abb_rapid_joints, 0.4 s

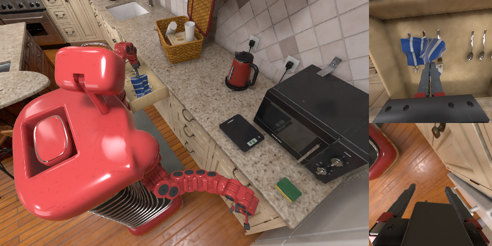R joints 80 11 -33 19 -58 -39 -110, 431 -529 709, 0 0 -100, 71 -71 0, 80. L joints 100 35 -26 2 12 -36 -46, 393 671 900, 0 2 -100, 0 100 2, 3. Torso joints 556. Camera 119 -519 1811, 29 51 -81, 84 -54 -4
T_ROB_R: MoveAbsJ [79.8,11.5,-32.6,18.9,-57.8,-39.1,-110.0], vmax, fine, tool0;
T_ROB_R: g_MoveTo 79.8;
T_ROB_L: MoveAbsJ [100.1,35.2,-25.9,2.0,11.9,-35.5,-45.7], vmax, fine, tool0;
T_ROB_L: g_MoveTo 2.8;
Set_torso [556.1];

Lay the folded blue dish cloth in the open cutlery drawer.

T_ROB_R: MoveAbsJ [78.6,11.6,-31.9,19.3,-57.0,-39.4,-110.3], vmax, fine, tool0;
T_ROB_L: MoveAbsJ [98.6,33.5,-25.1,2.4,5.2,-34.3,-47.3], vmax, fine, tool0;
T_ROB_L: g_MoveTo 0.0;
Set_torso [553.9];
